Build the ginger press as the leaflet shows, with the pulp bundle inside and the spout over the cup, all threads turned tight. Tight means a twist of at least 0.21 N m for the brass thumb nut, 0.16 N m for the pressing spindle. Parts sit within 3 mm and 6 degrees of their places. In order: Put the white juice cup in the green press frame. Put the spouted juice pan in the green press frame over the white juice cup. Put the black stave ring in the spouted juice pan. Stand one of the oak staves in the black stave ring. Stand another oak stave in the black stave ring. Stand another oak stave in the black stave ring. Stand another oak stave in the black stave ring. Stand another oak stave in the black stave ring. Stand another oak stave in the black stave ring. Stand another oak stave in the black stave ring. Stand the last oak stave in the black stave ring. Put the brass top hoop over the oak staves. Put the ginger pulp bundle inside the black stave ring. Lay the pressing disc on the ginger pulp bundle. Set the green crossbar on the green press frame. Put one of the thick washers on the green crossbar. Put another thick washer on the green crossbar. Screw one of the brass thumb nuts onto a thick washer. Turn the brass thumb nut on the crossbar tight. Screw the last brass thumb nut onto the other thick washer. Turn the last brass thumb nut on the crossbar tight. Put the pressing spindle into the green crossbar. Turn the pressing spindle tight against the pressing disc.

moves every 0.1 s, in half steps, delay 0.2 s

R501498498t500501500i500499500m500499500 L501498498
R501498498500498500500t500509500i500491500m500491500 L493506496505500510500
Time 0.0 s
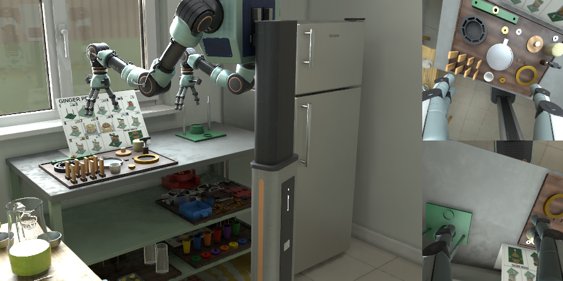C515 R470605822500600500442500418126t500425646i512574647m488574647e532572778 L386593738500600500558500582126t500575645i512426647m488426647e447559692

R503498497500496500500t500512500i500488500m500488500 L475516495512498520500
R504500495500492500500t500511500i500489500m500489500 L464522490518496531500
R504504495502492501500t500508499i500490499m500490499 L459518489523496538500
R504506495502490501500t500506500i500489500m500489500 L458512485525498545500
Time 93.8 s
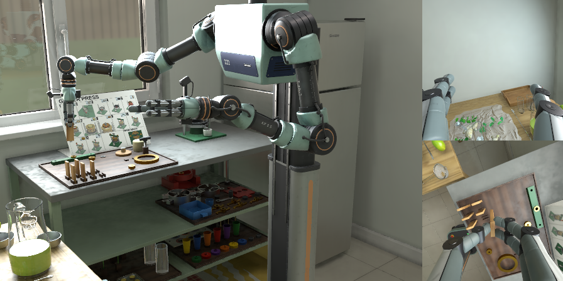C515 R355603723495600498465500594002t500490645i512509646m488509646e438548725 L456555546410492457456518588126t500575645i512426647m488426647e578589599

hold
B499498497
B496493489
B491484476
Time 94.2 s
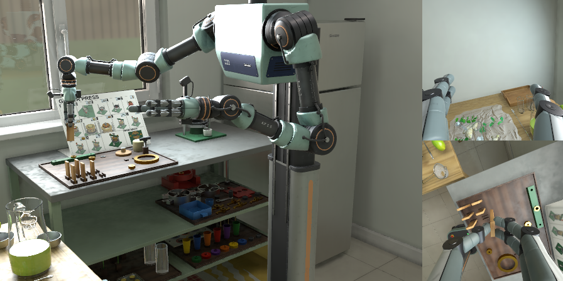C515 R355603723495600498465500594002t500490645i512509646m488509646e438549725 L456555546410491457456518588126t500575645i512426647m488426647e578589599

B486476463
B481468451
B476462442
B472456432
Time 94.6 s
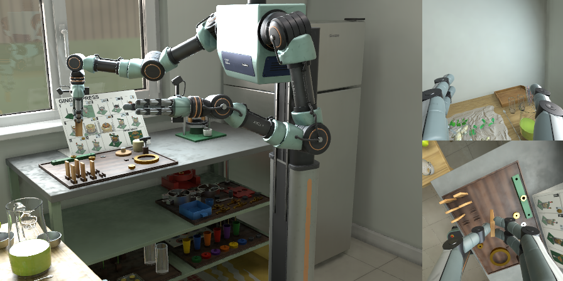C515 R359603739495600499471499596002t500490645i512509646m488509646e442549738 L449556556408492462462517591126t500575645i512426647m488426647e574589604

B469452424
B468450420
B466449417
B467451420
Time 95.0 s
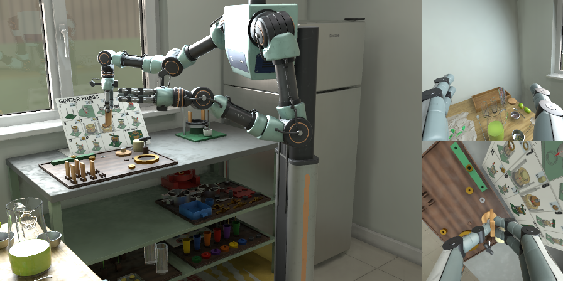C515 R383603802495600500492500600002t500490645i512509646m488509646e460549776 L432555605402492483482518597126t500575645i512426647m488426647e565589620

B468451421
B470453426
B473458433
B476463441
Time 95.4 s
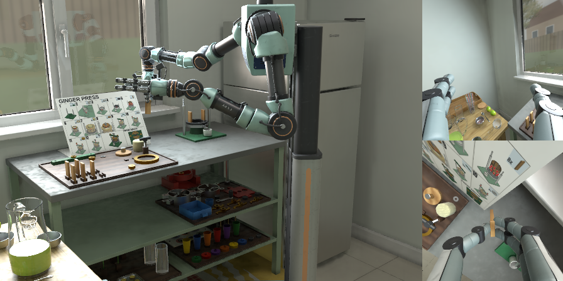C515 R422604861495600500514500599002t500490645i512509646m488509646e492549818 L426555657401491505504518598126t500575645i512426647m488426647e558589642

B482470452
B486477463
B492486478
R496496492501500498500 B496494490
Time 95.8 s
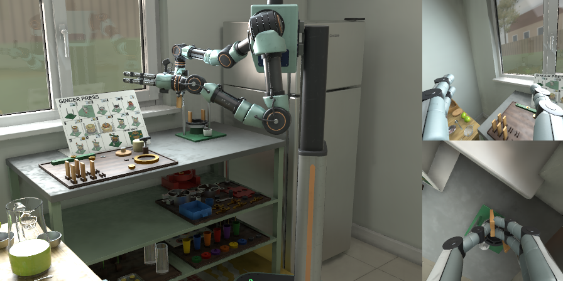C515 R457603896495600501530500595002t500490645i512509646m488509646e521549844 L429555695403491521519518596126t500575645i512426647m488426647e556589659

hold
hold
hold
hold
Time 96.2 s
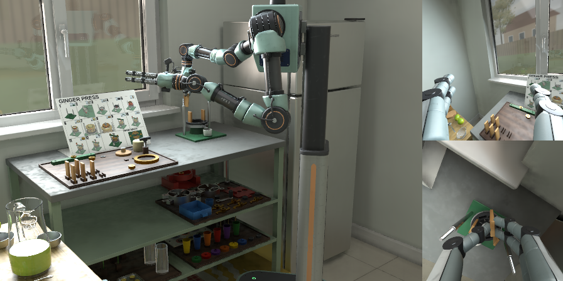C515 R463603900495600502533500595002t500490645i512509646m488509646e528548849 L429555700403492524522518596126t500575645i512426647m488426647e556589663

hold
hold
hold
hold
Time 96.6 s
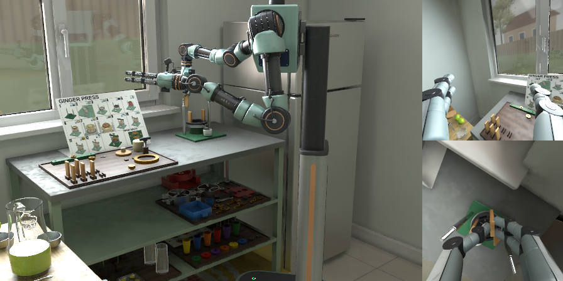C515 R463603901495600502532500595002t500490645i512509646m488509646e528548849 L429555700403491524522518596126t500575645i512426647m488426647e556589663

hold
hold
R508508496501474498500
R515520494503444497500
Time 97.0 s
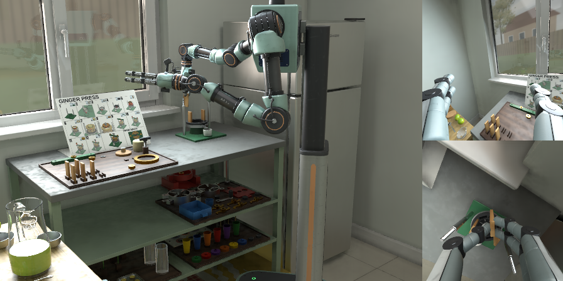C515 R463603900495600502532500595002t500490645i512509646m488509646e528548849 L429555700403492524522518596126t500575645i512426647m488426647e556589663

R521532491504420495500
R520536488504412495500
R522540487504410495500
R519540487503416497500
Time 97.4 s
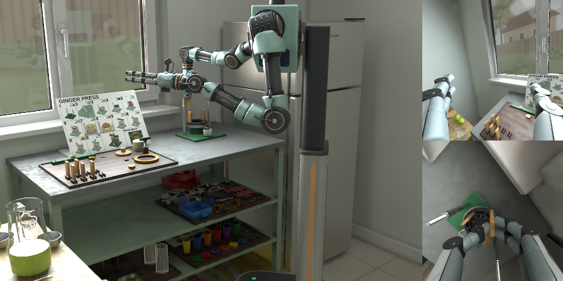C515 R466608900497600502493498600002t500490645i512509646m488509646e530551849 L429555700403491524522518596126t500575645i512426647m488426647e556589663

R516538490501434498500
R512532495501454498500
R507518498501478498500
R503506497500492500500
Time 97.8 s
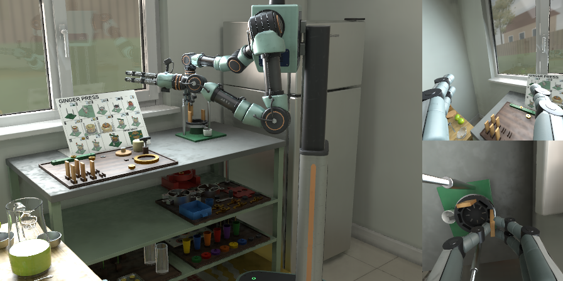C515 R469617898498600502443497582002t500490645i512509646m488509646e533555848 L429555700403492524522518596126t500575645i512426647m488426647e556589663

hold
hold
hold
R505500497
R508504494502500501500
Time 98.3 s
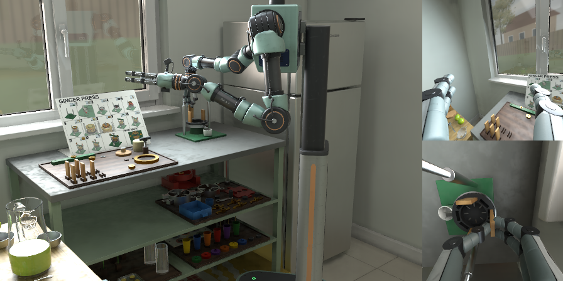C515 R469619898498600502438497578002t500490645i512509646m488509646e533556848 L429555700403492524522518596126t500575645i512426647m488426647e556589663

R509506492
R509506492
R507506495
R503508497
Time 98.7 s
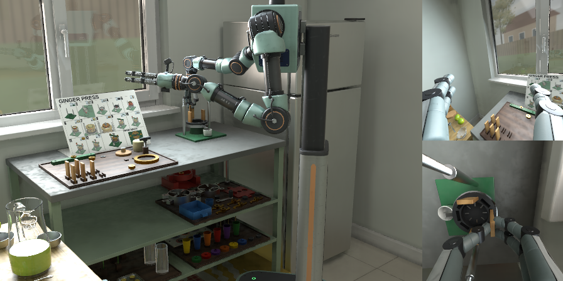C515 R470620897498600503438496578002t500490645i512509646m488509646e535558848 L429555700403491524522518596126t500575645i512426647m488426647e556589663

R503510497
R503510497
R503510497
R503510497
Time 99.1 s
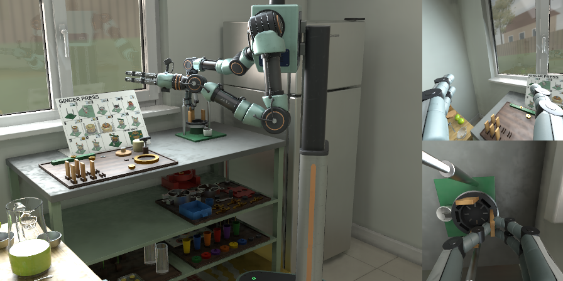C515 R471622897498600503438496578002t500490645i512509646m488509646e536558847 L429555700403492524522518596126t500575645i512426647m488426647e556589663

R501508498
R503506497
hold
hold
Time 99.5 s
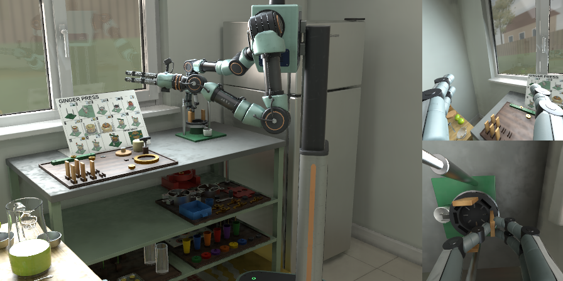C515 R471625897498600503438496578002t500490645i512509646m488509646e535558847 L429555700403491524522518596126t500575645i512426647m488426647e556589663

R501498498
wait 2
Rt500513494i500490495m500490495
Rt500503499i500498499m500497499
Rt500499500i500501500m500501500
Rt500497500i500502500m500502500
Rt500497500i500503500m500503500
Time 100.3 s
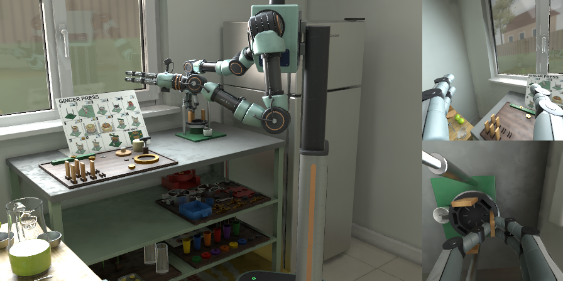C515 R471625897498600503438496578003t500489645i512510646m488509646e535558847 L429555700403492524522518596126t500575645i512426647m488426647e556589663

Rt500497500i500503500m500503500
Rm500503500
Ri500502500m500503500
R503490497t500498500i500502500m500503500
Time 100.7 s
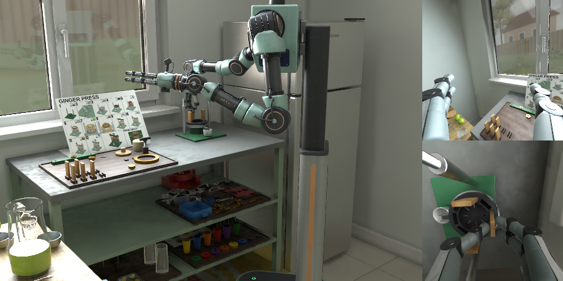C515 R471625897498600503438496578010t500486645i512513646m488512647e535558847 L429555700403492524522518596126t500575645i512426647m488426647e556589663

R503468497i500502500
R501450498500504500500
R496450499500518500500t500499500
R490460497499536502500
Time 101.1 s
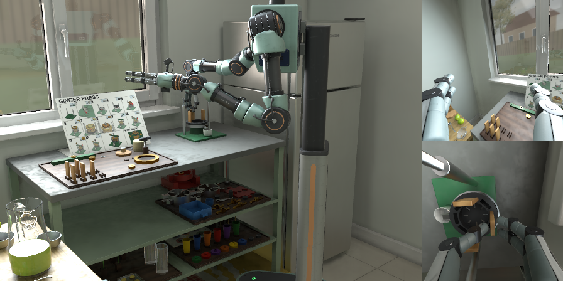C515 R470623897497600503438496578015t500484645i512515647m488515647e536558847 L429555700403492524522518596126t500575645i512426647m488426647e556589663

R480468496497560503500
R471474497498578506500
R467480496498590506500
R467484496496594505500
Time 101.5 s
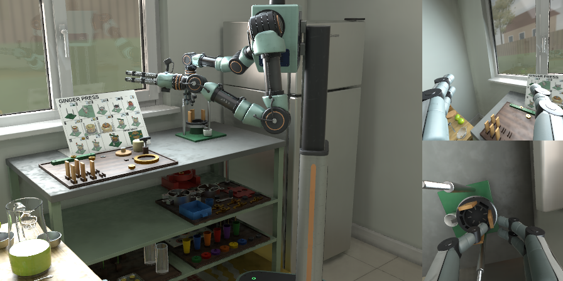C515 R468615897497600503459496591016t500483645i512516647m488516647e534556848 L429555700403491524522518596126t500575645i512426647m488426647e556589663

R467486496495596506500
R469488497496592507500
R474490497498576506500
R481490497497554503500
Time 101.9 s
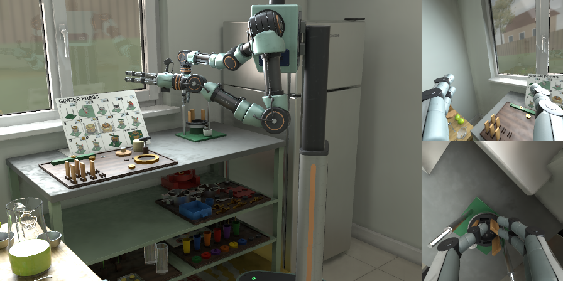C515 R461612896495600502522499598016t500483645i512516647m488516647e527551846 L429555700403492524522518596126t500575645i512426647m488426647e556589663

R493494496499528502500
hold
hold
hold
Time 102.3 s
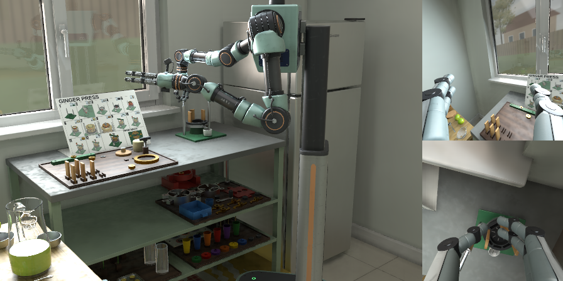C515 R456611896494600503559502581016t500483645i512516647m488516647e523548845 L429555700403492524522518596126t500575645i512426647m488426647e556589663

B500501501
B502505508
B505512520
B509521534
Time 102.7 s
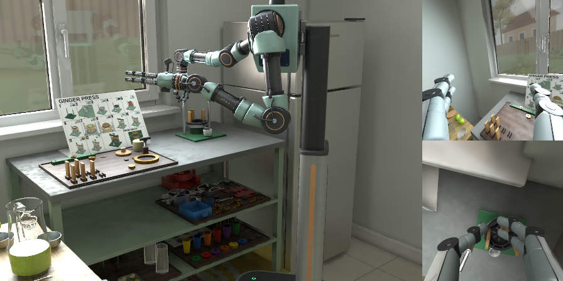C515 R456611896493600503559502581016t500483645i512516647m488516647e523548845 L429555699403491524522518596126t500575645i512426647m488426647e556589663

B512529546
B514537558
B516542566
B517547574
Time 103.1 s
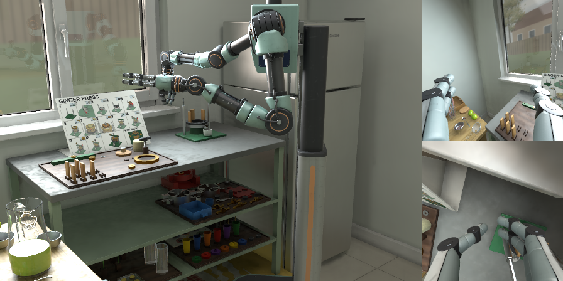C515 R434611875493600502550502586016t500483645i512516647m488516647e509548833 L428555677401491513512518598126t500575645i512426647m488426647e557589654

B518550579
B518552581
B518551580
B518550580
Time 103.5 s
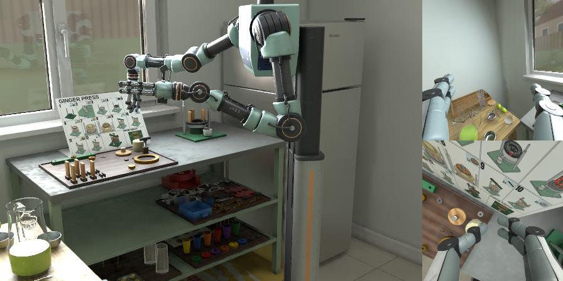C515 R401611830493600501533502594016t500483645i512516647m488516647e480548801 L431555635400492495494518598126t500575645i512426647m488426647e564589635

B517547575
B516542567
B514536558
B511530548
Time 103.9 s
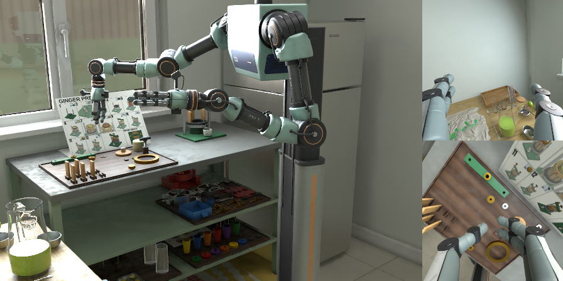C515 R370611762493600499509501600016t500483645i512516647m488516647e456548759 L448556580405492471470518594126t500575645i512426647m488426647e575589616

B509523538
B506514523
B503506510
hold
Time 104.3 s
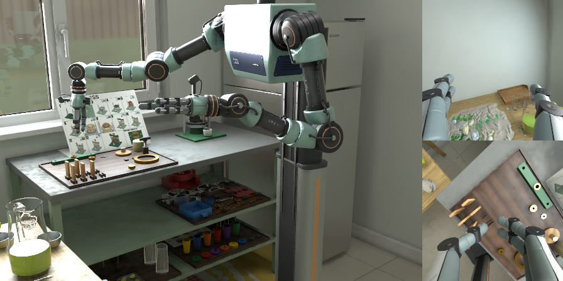C515 R362610728493600499497501600016t500483645i512516647m488516647e446548730 L461556556409492460459517589126t500575645i512426647m488426647e584589606

hold
hold
hold
hold
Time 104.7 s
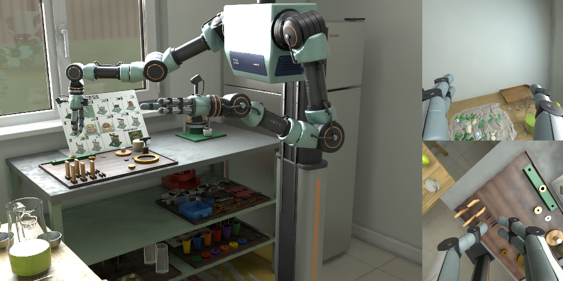C515 R361611724493600498495501600016t500483645i512516647m488516647e445548726 L463555554410491458457518589126t500575645i512426647m488426647e585589604

hold
hold
hold
hold
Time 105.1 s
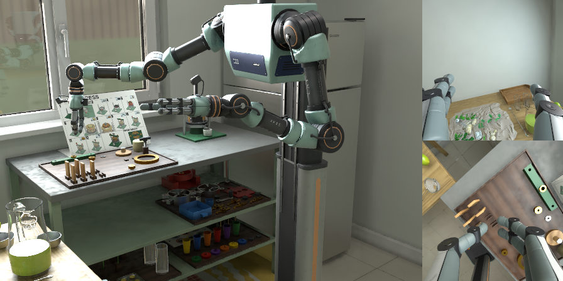C515 R361611723493600498495501600016t500483645i512516647m488516647e445548726 L463555553410492458457518589126t500575645i512426647m488426647e585589605

R517510486498524499500
R534526469498550496500
R550542453498572493500
R557548448498584493500
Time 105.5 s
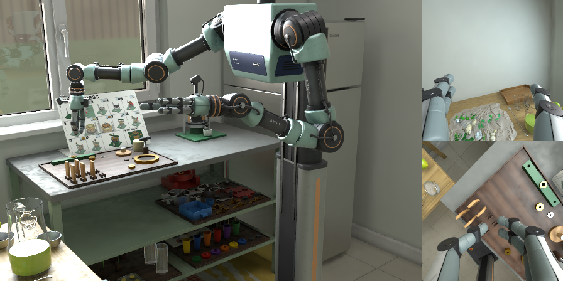C515 R363612722494600498506502600016t500483645i512516647m488516647e446549726 L463555553410491458457518589126t500575645i512426647m488426647e585589605

R558554447498586493500
R554556451498582493500
R544554461500568494500
R529544475500546497500
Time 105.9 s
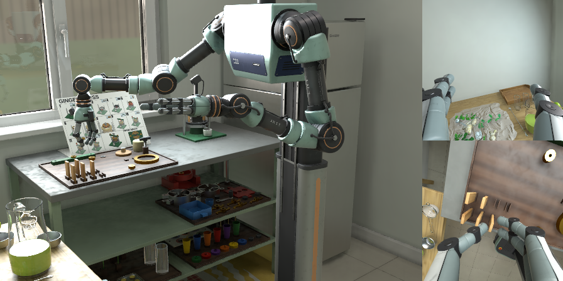C515 R373623712498600500559501581016t500483645i512516647m488516647e453560724 L463555553410492458457518589126t500575645i512426647m488426647e585589604

R517526489501524498500
hold
R503498500
hold
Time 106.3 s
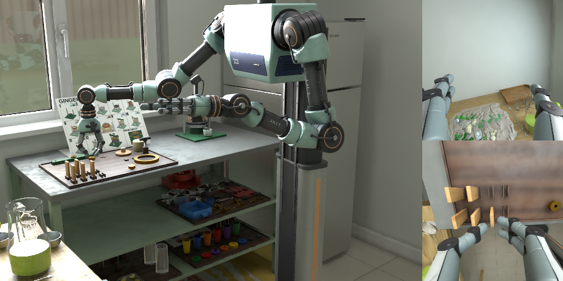C515 R379631707500600500580500560016t500483645i512516647m488516647e457565721 L463555553410492458457518589126t500575645i512426647m488426647e585589604

hold
hold
R500498500
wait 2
R503496500
hold
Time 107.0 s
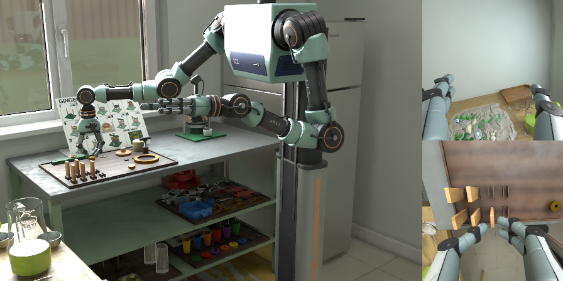C515 R378631707500600500580500560016t500483645i512516647m488516647e456565721 L463555553410492458457518589126t500575645i512426647m488426647e585589604

hold
R503514500
R503530500499500502500
R506534500
R504526501
R503514500
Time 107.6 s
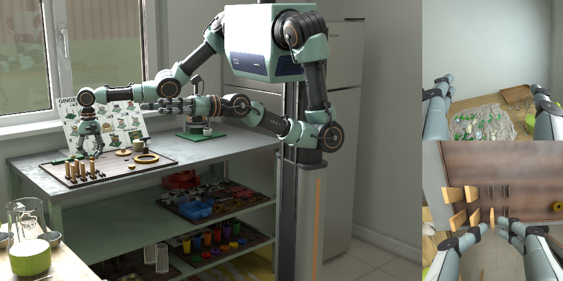C515 R378633707500600500580500560016t500483645i512516647m488516647e456565720 L463555553410491458457518589126t500575645i512426647m488426647e585589605

R502506501
hold
hold
hold
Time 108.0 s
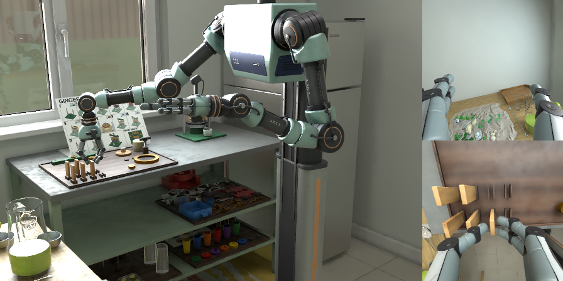C515 R378638707500600500580501560016t500483645i512516647m488516647e456565720 L463555553410492458457518589126t500575645i512426647m488426647e585589604

Rt500505500i500495500m500495500
hold
Rt500505500i500495500m500495500
Rt500505500i500495500m500495500
Rt500505500i500495500m500495500
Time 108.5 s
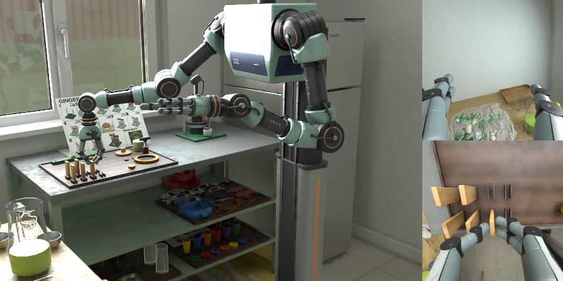C515 R378639707500600500580501560008t500487645i512512647m488512647e456565720 L463555553410492458457518589126t500575645i512426647m488426647e585589605

Rt500501500i500499500m500499500
Rt500508496i500494497m500494497
R503498500t500516492i500488494m500488494
Rt500521489i500484492m500483492
Rm500484492
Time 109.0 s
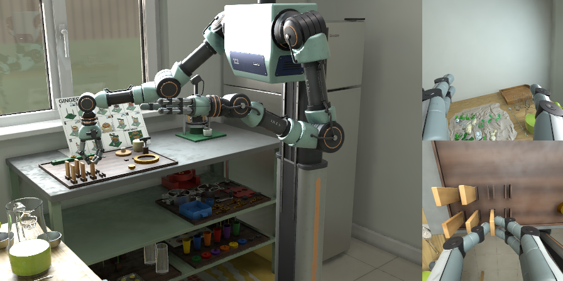C515 R378638707500600500580501560005t500488646i512510647m488510647e456565720 L463555553410491458457518589126t500575645i512426647m488426647e585589604

Rt500520489i500484492m500484492
hold
Ri500484493
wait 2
R503486500
R503472500
R500454503500496500500
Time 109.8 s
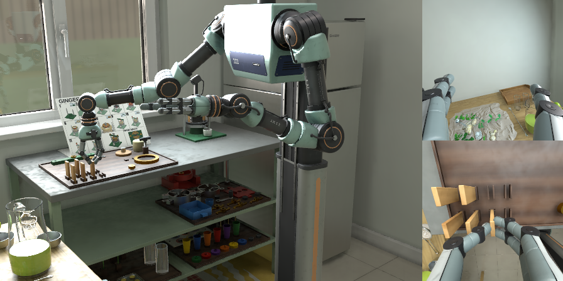C515 R378638707500600500580500560002t500490645i512509646m488509646e456565720 L463555553410491458457518589126t500575645i512426647m488426647e585589604

R496438507500490500500
R485424521502474501500
R472418536503456505500
R458410556506438508500
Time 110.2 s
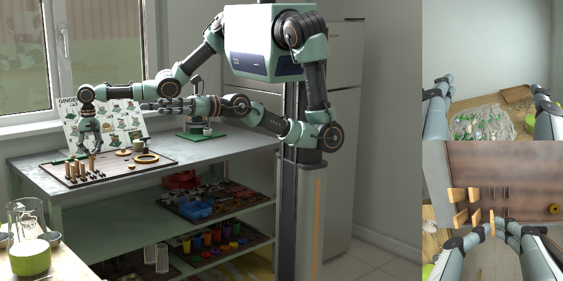C515 R378629708499600500576501564002t500490645i512509646m488509646e456565722 L463555553410491458457518589126t500575645i512426647m488426647e585589605

R453412565508428509500
R453416565511430509500
R461430559511438509500
R469444549509450508500
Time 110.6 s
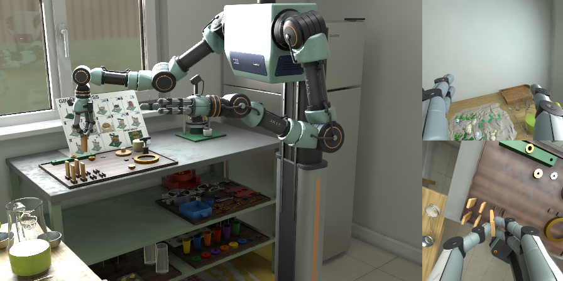C515 R368611720493600503541500591002t500490645i512509646m488509646e452559727 L463555553410491458457518589126t500575645i512426647m488426647e585589604

R476456537508462506500
R490476518505480504500
R498490506503492503500
hold
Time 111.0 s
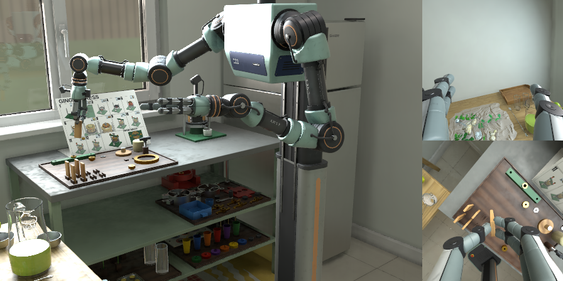C515 R362601729487599506510496599002t500490645i512509646m488509646e449553731 L463555553410491458457518589126t500575645i512426647m488426647e585589604

hold
R504496498
hold
B499498497
B496493489
B491484476
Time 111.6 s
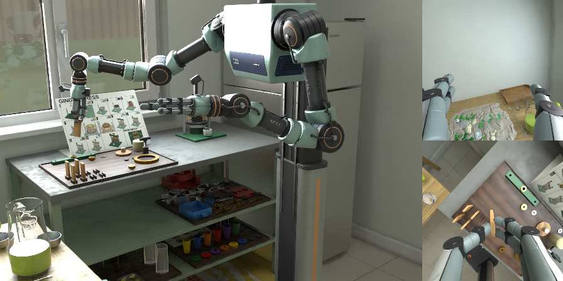C515 R361601729486599506509495599002t500490645i512509646m488509646e448552731 L463555553410492458457518589126t500575645i512426647m488426647e585589604

B486476463
B481468451
B477461440
B473456432
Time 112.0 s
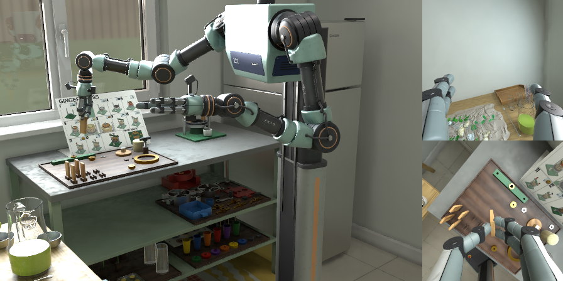C515 R366600745487599508515494599002t500490645i512509646m488509646e453553744 L456556563407492463463517591126t500575645i512426647m488426647e581589609

B471453426
B468450421
B467448417
B466448417
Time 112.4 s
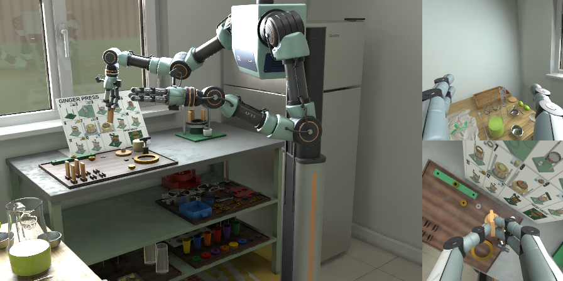C515 R385601801488599509533495594002t500490645i512509646m488509646e471553782 L441555606402492481480518596126t500575645i512426647m488426647e572589626

B468450420
B470452424
B473456431
B477463441
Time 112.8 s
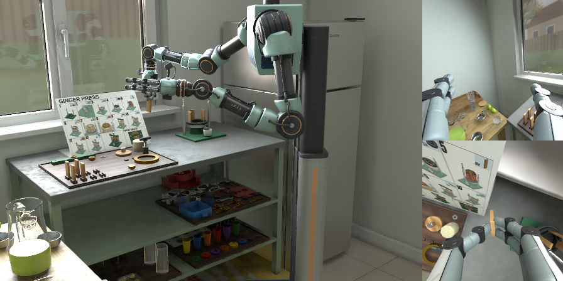C515 R424601862491599512554495584002t500490645i512509646m488509646e503553824 L433555659400491504502518598126t500575645i512426647m488426647e565589648

B482470452
B486476463
B491484476
B496493489
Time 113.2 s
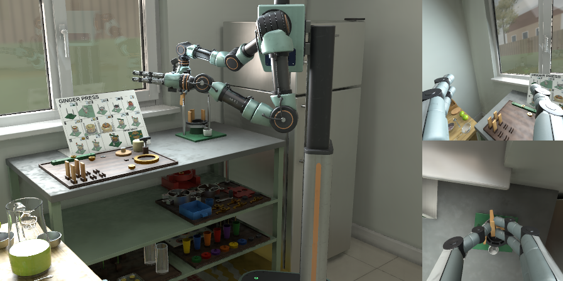C515 R462601901493599513568495574002t500490645i512509646m488509646e532553849 L436555701403491521520518596126t500575645i512426647m488426647e563589666

hold
hold
hold
hold
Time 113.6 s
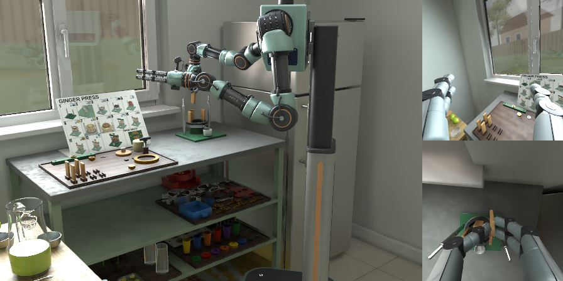C515 R473601910493599513571496570002t500490645i512509646m488509646e540552855 L437555711404491526524518595126t500575645i512426647m488426647e563589670

hold
hold
hold
hold
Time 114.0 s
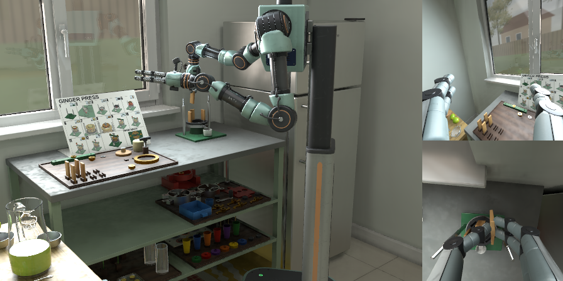C515 R472601909493599514571495571002t500490645i512509646m488509646e540552855 L437555709404492526524518595126t500575645i512426647m488426647e563589670

hold
R511520483498472493500
R523544472493442486500
R531562463490424484500
